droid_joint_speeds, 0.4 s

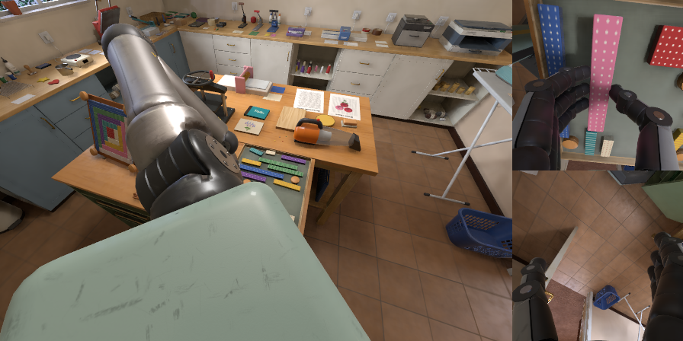R joints -3 135 20 123 -72 44 50, 390 -358 443, 0 0 -100, 0 100 0, 126, tips 0 -75 145, 23 74 147, 0 74 147, -23 74 147. L joints 31 106 -88 140 -39 -25 -23, 153 408 67, -3 -3 -100, 68 73 -4, 21, tips 0 23 145, 23 -16 147, 0 -16 147, -23 -16 146. Torso joints 867. Base. Head 64 52. Camera 84 68 728, 27 55 -79, 90 -44 0

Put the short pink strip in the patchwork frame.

[0.00, 0.00, 0.00, 0.00, 0.00, 0.00, 0.00, 0.00, 0.000, 0.000, 0.000, 0.000, 0.000, 0.000, 0.000, 0.000, 0.000, 0.000, 0.000, 0.000, -0.01, 0.38, -0.20, -0.38, 0.33, 0.73, 0.43, 0.95, 0.000, 0.000, 0.000, 0.000, 0.000, 0.000, 0.000, 0.000, 0.000, 0.000, 0.000, 0.000, 0.000, 0.000, 0.000, 0.000, 0.00, 0.00]
